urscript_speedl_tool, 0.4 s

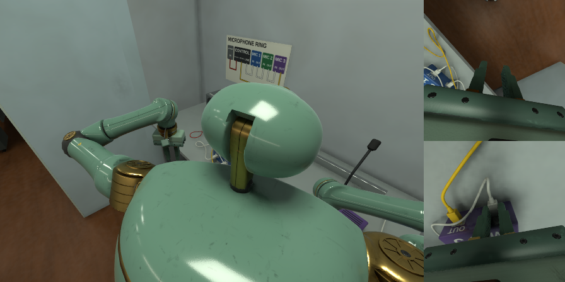R 361 662 370, 14 98 11, -55 -2 83, 15. L -166 509 573, 0 100 0, -99 0 13, 27. Base. Camera 1507, -1 60 80, 100 2 0

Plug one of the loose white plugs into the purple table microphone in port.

speedl(in_tool([0.002, 0.000, 0.000, 0.01, 0.01, 0.00]), a=5) # right
rq_move(186) # right
speedl(in_tool([0.000, 0.000, 0.000, 0.00, 0.00, 0.00]), a=5) # left
rq_move(191) # left
set_base([0.000, 0.000, 0.000])
